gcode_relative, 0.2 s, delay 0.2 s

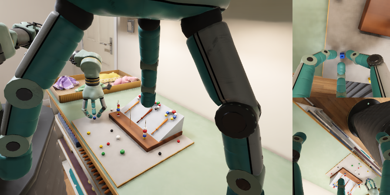R 330 -170 360, 0 0 -100, -57 82 0, 142, tips 0 -82 147, 71 41 147, -71 41 147. L 297 452 35, -1 0 -100, 89 -45 0, 22, tips 0 19 147, 16 -9 147, -16 -9 147. Base. Camera 299 -282 448, 29 87 -41, 95 -29 7

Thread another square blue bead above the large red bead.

T2 G91 G1 X0.4 Y-1.2 Z-3.8 A0.0 B0.0 C0.0 S21.6
